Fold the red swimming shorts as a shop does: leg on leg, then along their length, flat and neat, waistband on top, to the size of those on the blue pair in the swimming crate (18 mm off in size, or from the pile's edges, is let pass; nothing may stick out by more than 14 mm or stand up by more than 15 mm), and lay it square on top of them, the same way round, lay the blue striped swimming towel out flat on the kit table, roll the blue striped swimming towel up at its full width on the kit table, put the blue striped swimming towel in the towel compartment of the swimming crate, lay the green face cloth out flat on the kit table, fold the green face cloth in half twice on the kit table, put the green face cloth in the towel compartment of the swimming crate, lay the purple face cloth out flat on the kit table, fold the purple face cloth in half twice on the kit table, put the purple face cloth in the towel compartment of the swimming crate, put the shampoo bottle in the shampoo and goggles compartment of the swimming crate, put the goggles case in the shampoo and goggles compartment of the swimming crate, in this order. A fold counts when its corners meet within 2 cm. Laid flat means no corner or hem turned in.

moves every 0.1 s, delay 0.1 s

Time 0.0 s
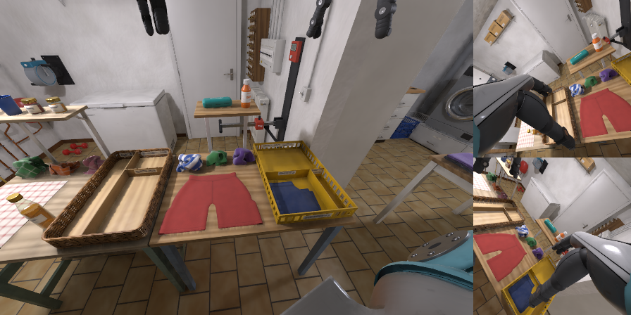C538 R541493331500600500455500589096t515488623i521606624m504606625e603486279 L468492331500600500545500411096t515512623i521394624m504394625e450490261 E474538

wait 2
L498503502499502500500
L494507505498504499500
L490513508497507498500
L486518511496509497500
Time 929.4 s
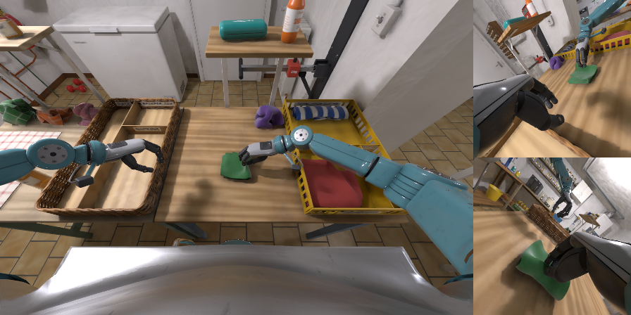C557 R508629331461592501408461503002t513540623i522556625m505558625e596576283 L431607316531595498441518421025t515473624i521433625m504433626e364538244 E500557

R498510500
R498511500500500502500
R498511500500500502500
R499511500500500502500
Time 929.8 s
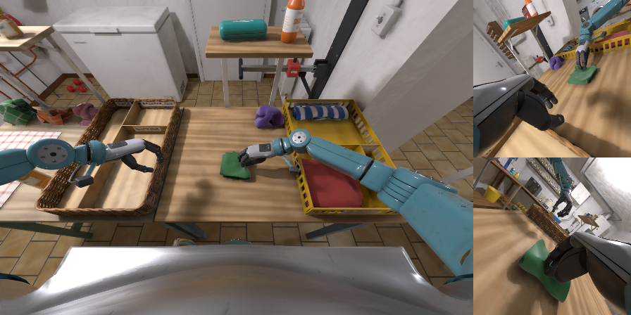C557 R507632331458591501409458503002t512540623i522556625m505559625e594578282 L431607316531595498441518421025t515473624i521433625m504433626e364538245 E500557

Rt504510496i499492497m500494498
R500507499500500499500t504500500i499499499m500498499
R500506498500500498500t503492501i499505500m499502500
R500506499499500498500t503492502i500503501
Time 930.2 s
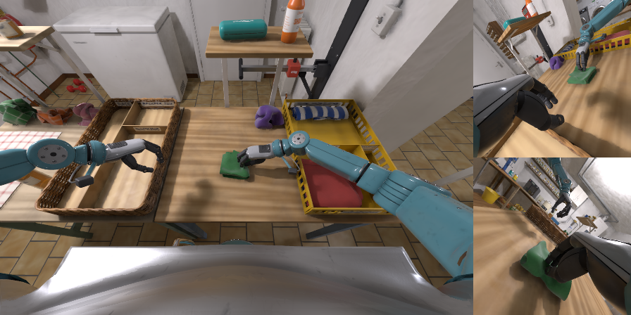C557 R507633331456590502410456503003t512541623i521557625m505559625e593580281 L431607316531595498441518421025t515473624i521433625m504433626e364538245 E500557

R500504499499500498500t504485502i500508500m500506500
Rt504485503i500504500m500504500
R500503499500500498500t505478503i500509500m500508500
R500501499499500498500i500502500m500502500
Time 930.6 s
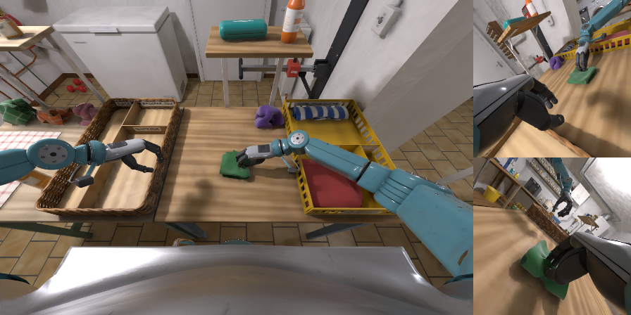C557 R507633331458591502409458503013t514537622i521565625m504564625e593579282 L431607316531595498441518421025t515473624i521433625m504433626e365538245 E500557

R501496498499503497500t502477502i500503500m500504500e508491503
R502488499500505497500t499482501m500501500
R502478500500506497500t499494500m500502500 L500500500
R503474499499506497500t498506500i500501500
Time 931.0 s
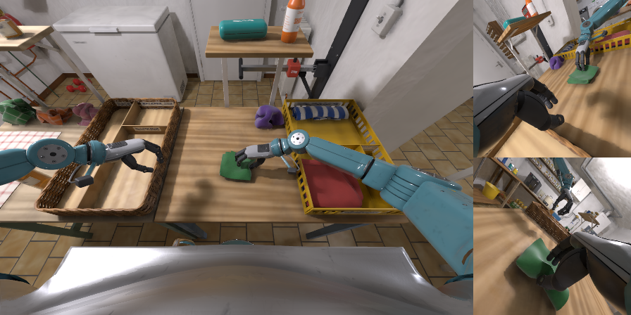C557 R507630331461592503408461506039t518515625i521569625m504569625e596576283 L431607316531595498441518421025t515473624i521433625m504433626e364538244 E500557

R503476498499506497500t498510500i500501500
R503481498500507497500t498505500i500500499
R504489497500511498500t500507498i500496499m500498499
R504495496500514499500t500502499i500501500m500501500
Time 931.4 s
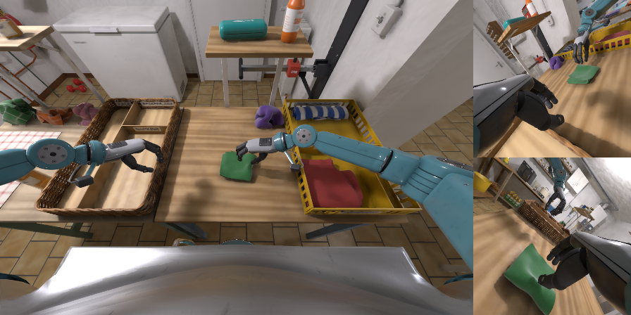C557 R508621330466594506407466516034t515521625i521570625m504570625e602568284 L431607316531595498441518421025t515473624i521433625m504433626e364538244 E500557

R504497493500515500500
R503497490499516501500
R503498489499516501500
R503498489500516500500i500501500
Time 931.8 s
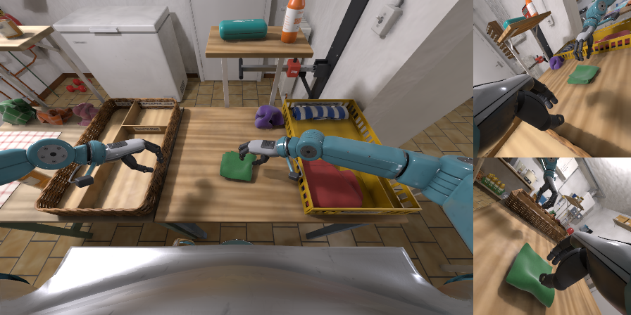C557 R510619327469594513414466538032t516523624i521570625m504571625e608568278 L431607316531595498441518421025t515473624i521433625m504433626e364538244 E500557

R505498489500517500500
R505498488501517500500m500501500
R504499488501517500500e498522474
R503499488500517500500t500499500e495521477
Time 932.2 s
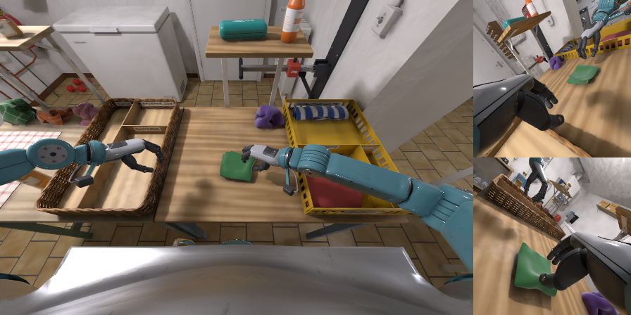C557 R512618323472594520424466555033t516523624i521571625m504571625e609576269 L431607316531595498441518421025t515473624i521433625m504433626e364538244 E500557

R503499489500516500500
R503499489500516499500i500501500
R502499490501516499500
R501500492501516500500
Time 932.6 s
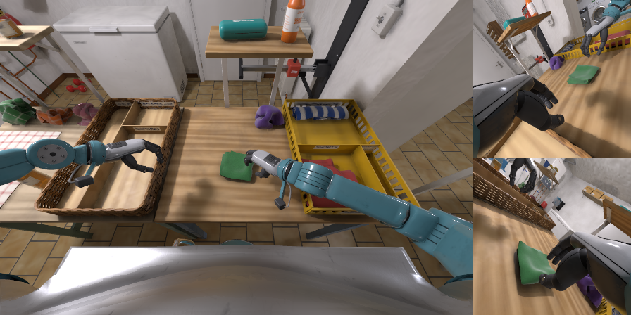C557 R514617318478594525439466572034t515522624i521571625m504571625e606585260 L431607316531595498441518421025t515473624i521433625m504433626e364538244 E500557

R501500494500516500500
R501500496500516500500
R500500498500510500500
hold
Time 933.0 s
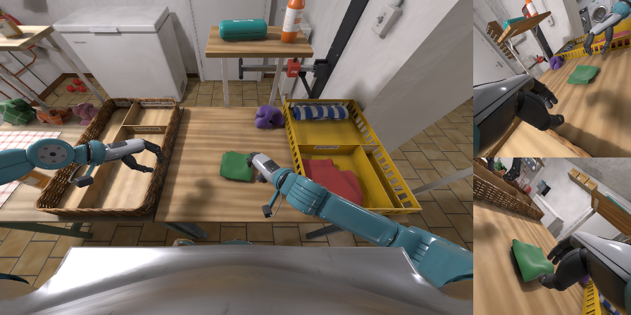C557 R514617316484594530458466584035t515522624i521572625m504572625e599593252 L431607316531595498441518421025t515473624i521433625m504433626e364538244 E500557

hold
R500501500500500499500
hold
hold
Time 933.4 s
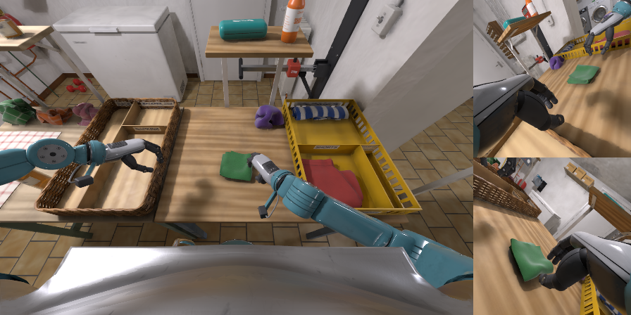C557 R514617316486594531460466585035t515522624i521572625m504572625e598594251 L431607316531595498441518421025t515473624i521433625m504433626e364538244 E500557

R519492504499497499500 L515503504502505500500
R537484509497494498500 L530506508505509499500
R546480511496493498500 L537507510506511499500
R545480510496493498500 L535507510506511499500e510514528
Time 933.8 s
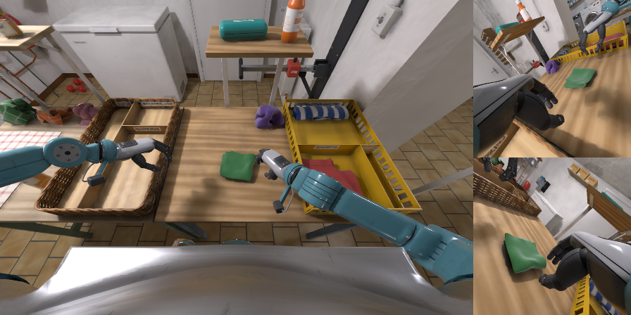C557 R524613318486595528455469584035t515522624i521572625m504572625e605588253 L439609318532595499435521427025t515473624i521433625m504433626e366541249 E500557

R541481509496493497500 L532508509506511498500
R538483509496493497500 L531509508506511498500
R534485509495493498500 L530510507506511499500
R528487507495493498500 L528510507507511499500t500501500m500499500
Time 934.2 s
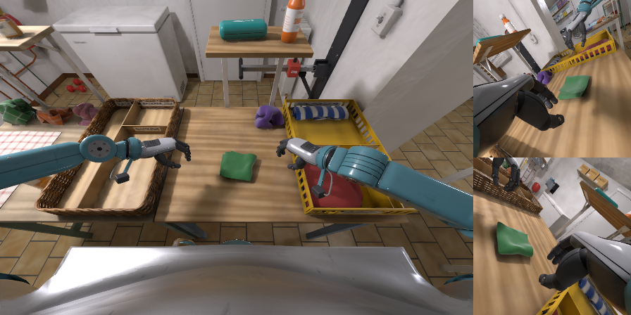C557 R541606322488597521445476580035t515522624i521572625m504572625e622568254 L453612322534594502424529441025t515473624i521433625m504433626e370548260 E500557

R520491505496493498500 L526510506507511498500
R513495503496493498500 L525511505506511498500
R506498502 L523511505506511499500
R502499501 L522511504506511499500i500499500
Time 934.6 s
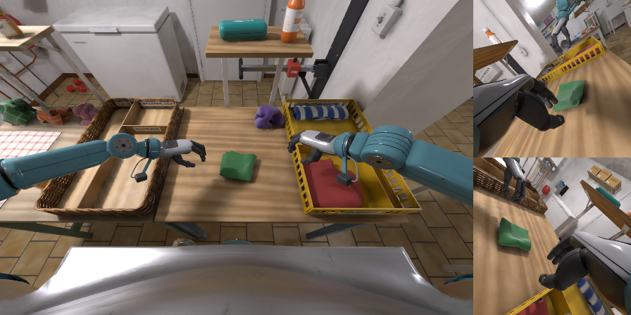C557 R549602323489598514437482575035t515522624i521572625m504572625e628557254 L464617325537593505417535457027t515474624i521433625m504432626e376556267 E500557

L520512503506511499500
L519512502506511499500
L517512502506511498500
L515513501506510498500
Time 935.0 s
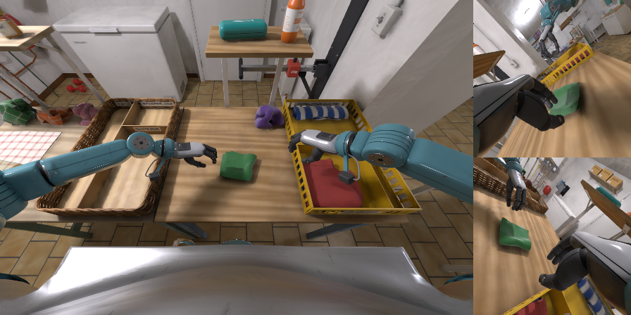C557 R549602323489598513437482575035t515522624i521572625m504572625e628556255 L473622326539592507412539475027t515474624i521432625m504432626e383564272 E500557

L513515501504507498500
L512517500502503498500e513513503
L510519500501501497500e512513501
L509519499501501497500e512515499
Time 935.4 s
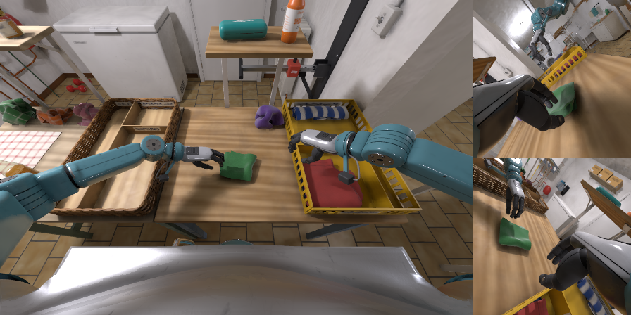C557 R549602323489598513437482575035t515522624i521572625m504572625e628556255 L479628327543590508411543485027t515474624i521432625m504432626e389572274 E500557

L509515499500502497500e512515498
R500500500 L508511499500501497500
L508506499
L508502500501500499500
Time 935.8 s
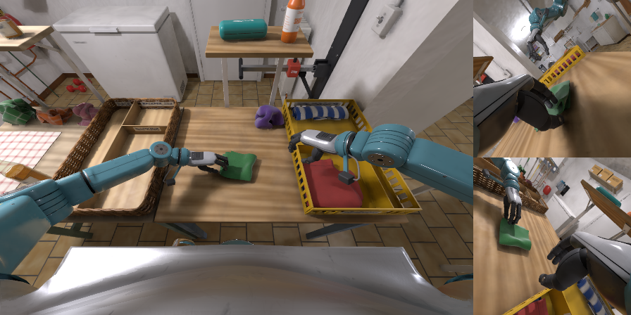C557 R549602323489598513437482575035t515522624i521572625m504572625e628556255 L482634326547588507413548486027t515474624i521432625m504432626e394578273 E500557

L508500500501500499500
L508500499500500498500
L507500499500500498500
L504500500
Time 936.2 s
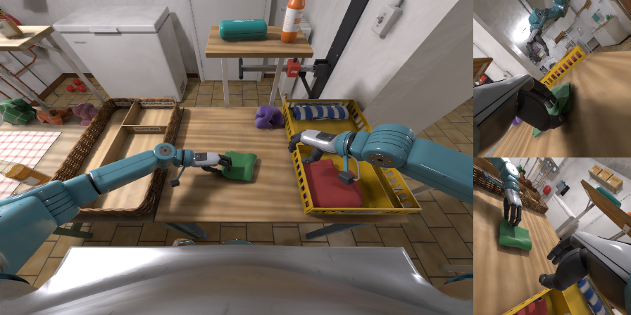C557 R549602323489598513437482575035t515522624i521572625m504572625e628556255 L486634326549587508414550487027t515474624i521432625m504432626e397579273 E500557

L501500501500500499500
hold
hold
hold
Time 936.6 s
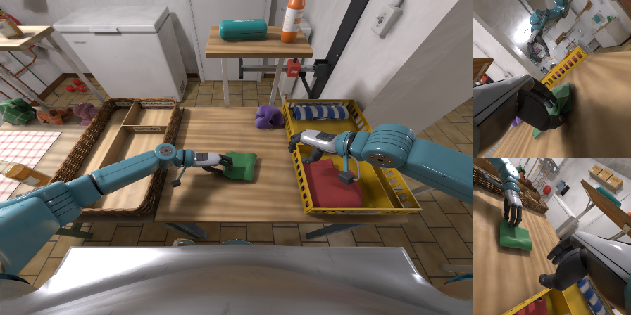C557 R549602323489598513437482575035t515522624i521572625m504572625e628556255 L487634326550586508415551487027t515474624i521432625m504432626e397580273 E500557

L501500500t500497499i500502499m500502499
L502499500t501490498i500506499m500504499
L502498500t501484496i500510498m500506498
L502498500t501484495i500510497m500505498
L502498500500500501500t501488497i500508498m500505499
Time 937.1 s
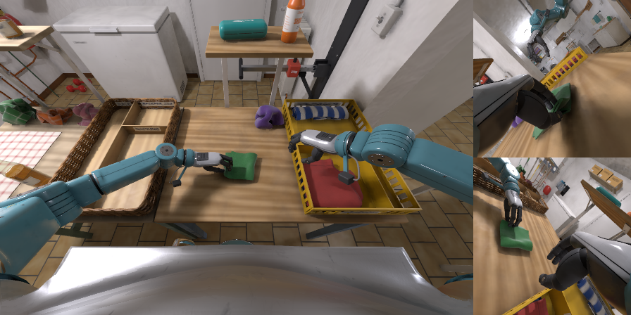C557 R549602323489598513437482575035t515522624i521572625m504572625e628556255 L487634326550586508415551487010t516463622i521439624m504437624e397580273 E500557

L502498501500500502500t501493498
L502498501500500502500i499506498
L501499500500500502500t501493498i499508498m500504499
L501499500500500503500t501492498
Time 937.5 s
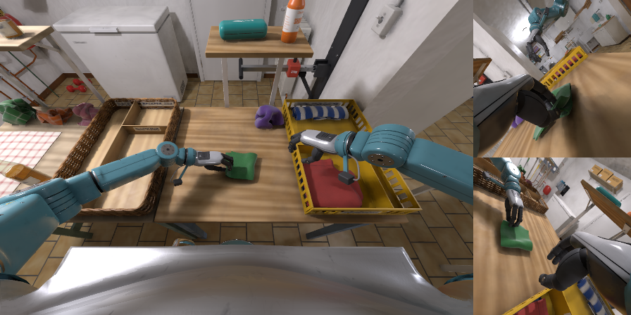C557 R549602323489598513437482575035t515522624i521572625m504572625e628556255 L488633326548587508413548487005t516459621i521440624m504439624e397579274 E500557

L500500500499500503500i500508498m500505499
L500501500t501491497i500509497
L500501501500500502500m500505499
Lt501490497i499510497m500505498
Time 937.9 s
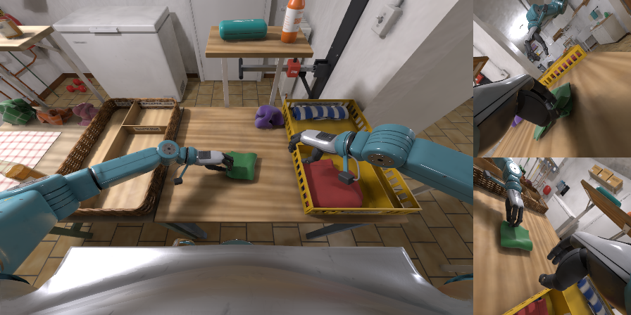C557 R549602323489598513437482575035t515522624i521572625m504572625e628556255 L488633327545589507412545487004t516459622i521441624m504440625e397577276 E500557

hold
L499500500m500506498
Lt501489496i500510496
Li500511496
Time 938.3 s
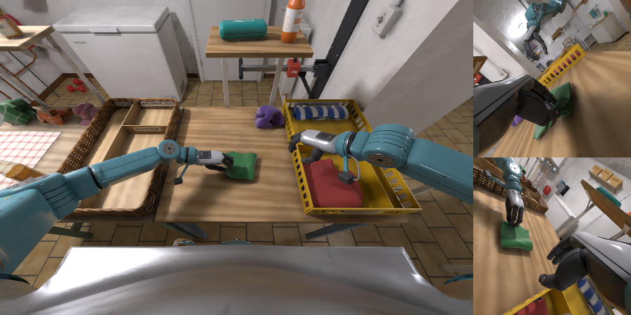C557 R549602323489598513437482575035t515522624i521572625m504572625e628556255 L488633327544590507411544487003t516459622i521441625m504441625e397577277 E500557

L501500500
L502496500500501501500
L503491500499501503500
L503486500499501503500
L504483500500502503500e496483512
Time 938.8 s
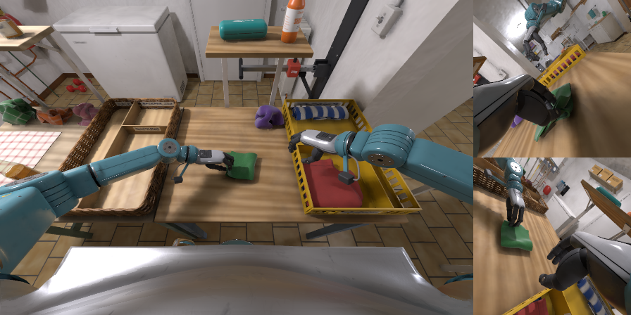C557 R549602323489598513437482575035t515522624i521572625m504572625e628556255 L489631327542590506410543487003t516459622i521442625m504441625e397575278 E500557

L504484500500502503500
L503488500499502503500
L501494500499501502500
hold
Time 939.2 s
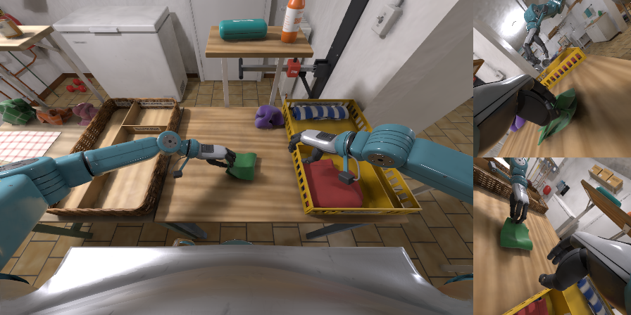C557 R549602323489598513437482575035t515522624i521572625m504572625e628556255 L490625327538592505408538489003t516459622i521442625m504441625e395569282 E500557

hold
hold
L506491501500500502500
L511481502500501504500
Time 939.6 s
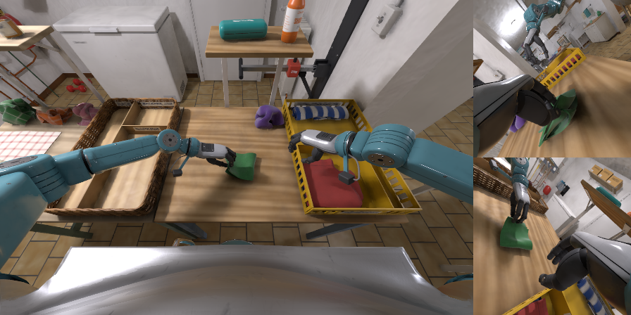C557 R549602323489598513437482575035t515522624i521572625m504572625e628556255 L490624327537593504408538489003t516459622i521442625m504441625e396568283 E500557

L512476503500501504500t501488496m500506498
L511478502499501505500
L510479502499501505500
L510478501500501505500m501507497e506478514
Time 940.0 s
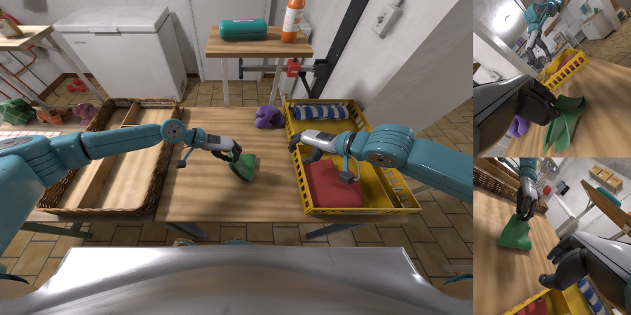C557 R549602323489598513437482575035t515522624i521572625m504572625e628556255 L495615328531595503405531490002t516459623i521442625m504441625e397561289 E500557

L509476501500501504500i499511496e506477514
L509475501499501504500t501488495
L508475501499500505500
L508473501500500505500
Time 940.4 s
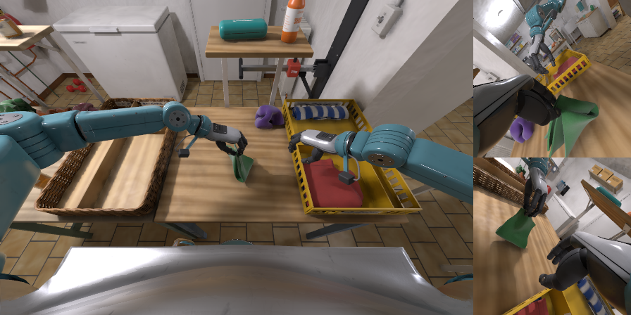C557 R549602323489598513437482575035t515522624i521572625m504572625e628556255 L498605328525597502403525491002t516459623i521443625m504441625e400552295 E500557

L508475500500501505500
L507478500499501504500
L505483500499501504500
L503488501500500504500
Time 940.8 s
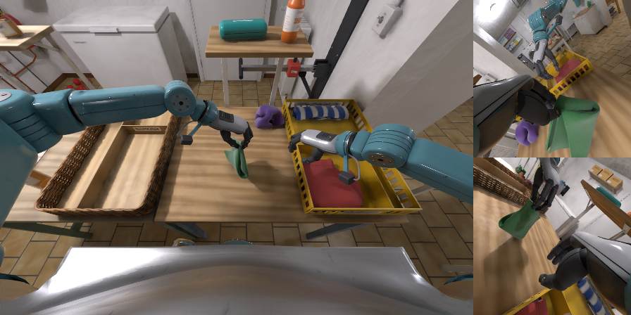C557 R549602323489598513437482575035t515522624i521572625m504572625e628556255 L501595328517599502402517492002t516460623i521443625m504442625e404543299 E500557

L502494501500500503500
hold
L500500500
hold
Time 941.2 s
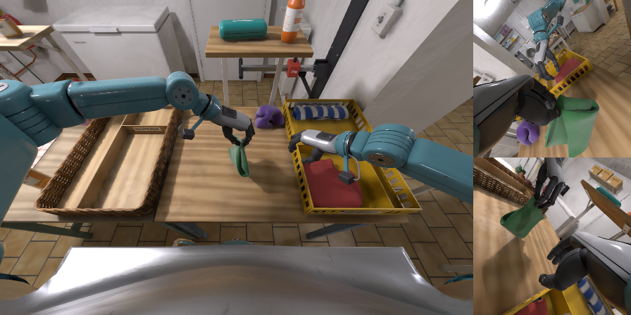C557 R549602323489598513437482575035t515522624i521572625m504572625e628556255 L501593328514599501401514492002t516460623i521443625m504442625e405541300 E500557

hold
hold
hold
hold
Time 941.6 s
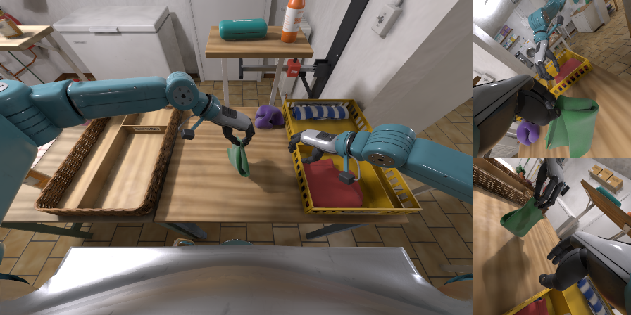C557 R549602323489598513437482575035t515522624i521572625m504572625e628556255 L501593328514599501401515492002t516460623i521443625m504442625e405541300 E500557

hold
hold
hold
hold
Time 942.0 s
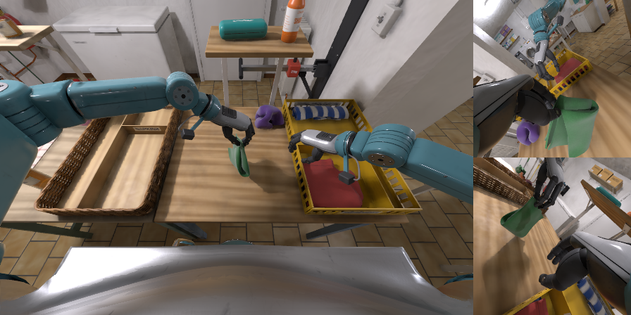C557 R549602323489598513437482575035t515522624i521572625m504572625e628556255 L501593328514599501401515492002t516460623i521443625m504442625e405541300 E500557

hold
hold
hold
hold
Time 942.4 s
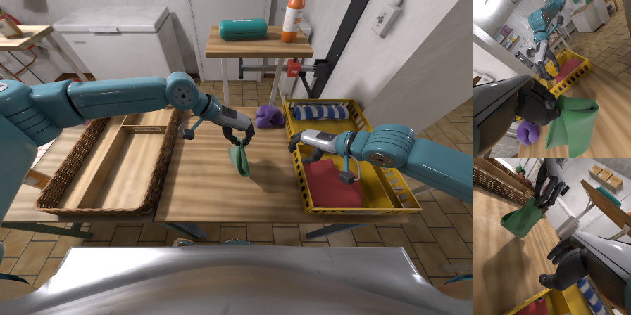C557 R549602323489598513437482575035t515522624i521572625m504572625e628556255 L501593328514599501401515492002t516460623i521443625m504442625e405541300 E500557

hold
R510500500 L512507499
R519500500501500500500 L523515498500500499500
R523500500501500501500 L526518497500500498500e520508507
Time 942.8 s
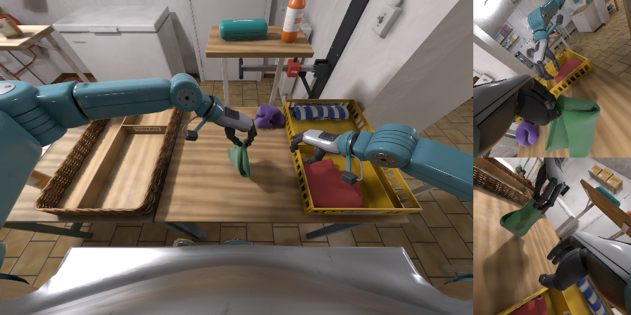C557 R552602323489598514437482575035t515522624i521572625m504572625e629555254 L505595328515599501401515492002t516460623i521443625m504442625e407542301 E500557

R521500500501500501500 L520518497
R516500499501500501500 L512517498501500498500
R511500499501500501500 L506518499501500498500
L500517500500500496500
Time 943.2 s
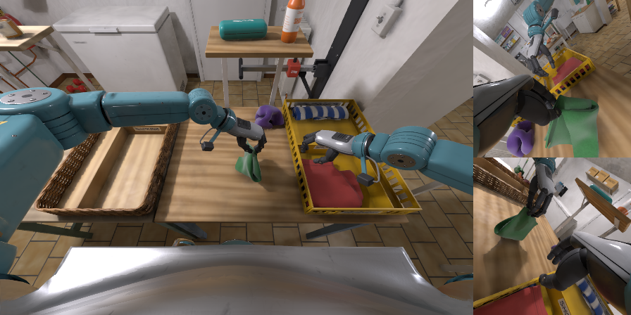C557 R560602323487598515437480575035t515522624i521572625m504572625e632547249 L512603327517598502402517492002t516460623i521443625m504442625e413546303 E500557

L493516500501500494500
L487517500501500493500
R500500500 L485517500501500493500
L485516500500500493500
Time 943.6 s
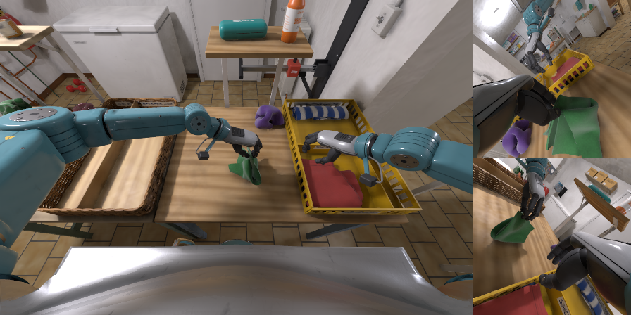C557 R561602323487598516437480575035t515522624i521572625m504572625e632546248 L509610327525597503404526493002t516459623i521443625m504442625e410553300 E500557

L485515500500500493500
L485515500501500493500
L485515500501500494500
L485515500500500494500
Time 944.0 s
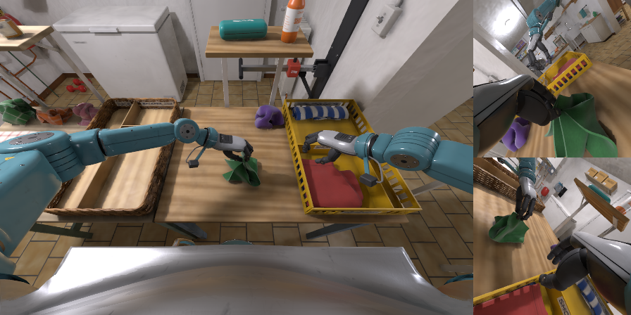C557 R561602323487598516437480575035t515522624i521572625m504572625e632546248 L503616327535594504407535493002t516459622i521443625m504441625e404562293 E500557

L485515500500500494500
L486516500501500494500
L486517500501500494500
L486517500500500494500
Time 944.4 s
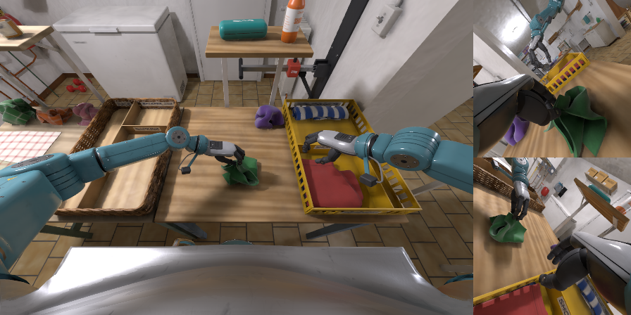C557 R561602323487598516437480575035t515522624i521572625m504572625e632546248 L497623327543590504410543493002t516459622i521443625m504441626e401570285 E500557

L486516500500500493500
L489513500501500494500
L493509500501500494500
L497504500
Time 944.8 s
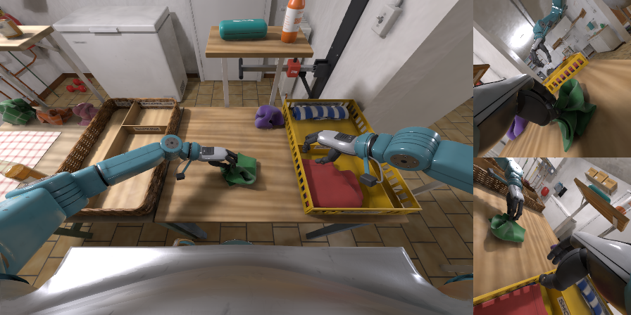C557 R561602323487598516437480575035t515522624i521572625m504572625e632546248 L492628327551586505415552493002t516459622i521443625m504441626e400578278 E500557

L499502500
hold
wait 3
L499500500
L498500500t501489496i499509497m500506497
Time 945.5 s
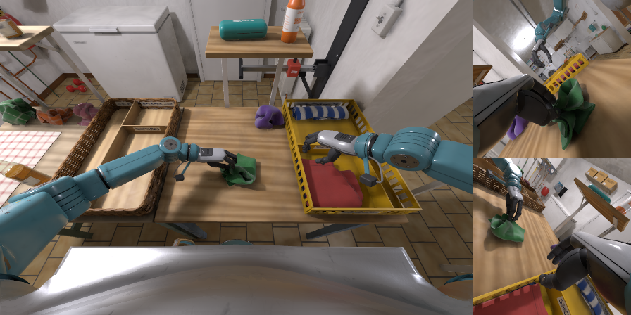C557 R561602323487598516437480575035t515522624i521572625m504572625e632546248 L492629327553585505416553494002t516459622i521443625m504441626e401580276 E500557

Lt500493498i500507498m500505498
L499499500t499502501i500501500m500500499
L499499500t499509502i500495501m500496500
Lt499510501i500495500
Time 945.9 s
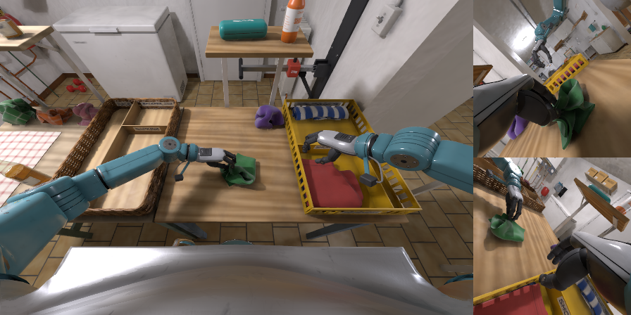C557 R561602323487598516437480575035t515522624i521572625m504572625e632546248 L491629327553585505416553494005t516461623i521442625m504440625e400580276 E500557

Lt499509501i500495500m500496500
Lt500504500i500498500m500498500
Lt500501500
Lt500499500
Lm500501500
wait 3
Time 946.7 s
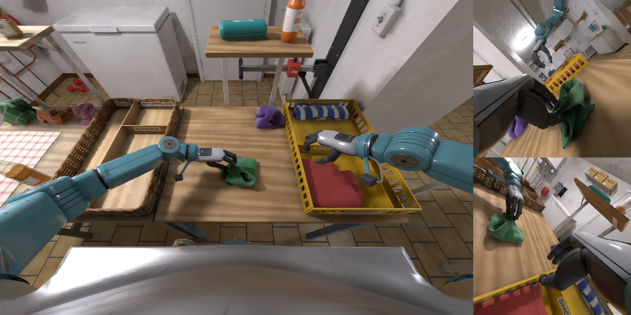C557 R561602323487598516437480575035t515522624i521572625m504572625e632546248 L491629327553585505416553494017t515469624i521437626m504437625e400580276 E500557

hold
L496497500500500499500
L493495499500500498500e494496498
L493494497500500497500
L496495496
L499496494500500498500
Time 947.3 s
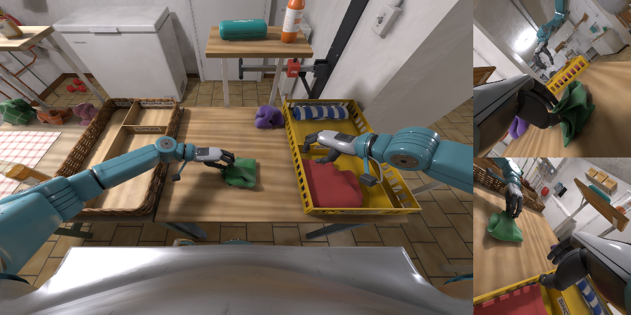C557 R561602323487598516437480575035t515522624i521572625m504572625e632546248 L489627327555583505417555494017t515469624i521437626m504437625e398579275 E500557

L501497493
L503498492500500499500
L504499493500500499500
L507500496
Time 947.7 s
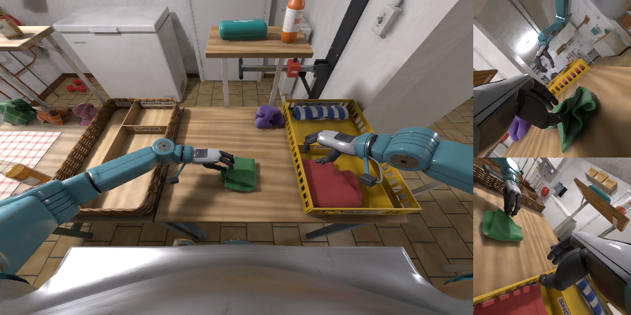C557 R561602323487598516437480575035t515522624i521572625m504572625e632546248 L490626324557582505418557494017t515469624i521437626m504437625e396579273 E500557

L509500499
L509501499
L507501500
L504501500
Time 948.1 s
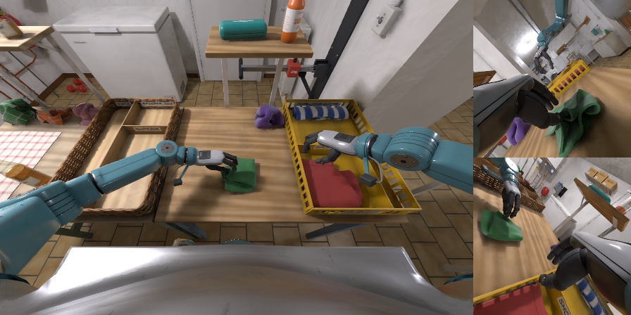C557 R561602323487598516437480575035t515522624i521572625m504572625e632546248 L493626323557582505418558494017t515469624i521437626m504437625e398580273 E500557

L502500500
hold
hold
hold
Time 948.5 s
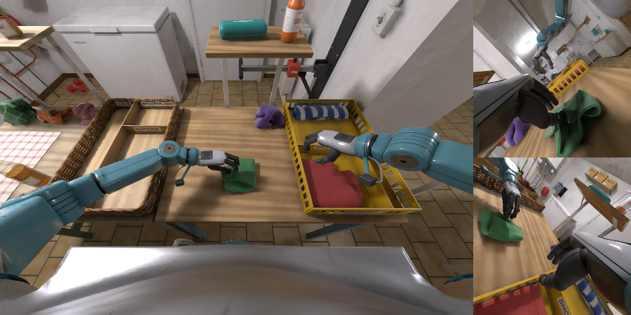C557 R561602323487598516437480575035t515522624i521572625m504572625e632546248 L494626323557582505419558494017t515469624i521437626m504437625e398581274 E500557

hold
L490498500500499500500t500501500m500499500
L482496500500498501500i500499500
L480496499500498501500m500499500
L484498498500497501500t500502500m500498500
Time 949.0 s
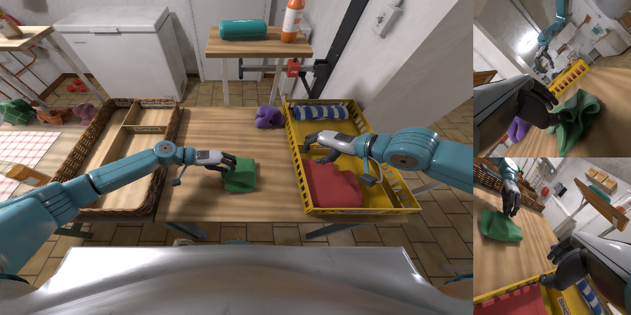C557 R561602323487598516437480575035t515522624i521572625m504572625e632546248 L490625323557582506418557492018t515470624i521436626m504437625e396579272 E500557

L488500495500493500500i500499500
L492500490500489499500i500498500m500498500
L493502483500486499500e482496478
L494503478500486499500t501502500i500498500m500498500e482496476
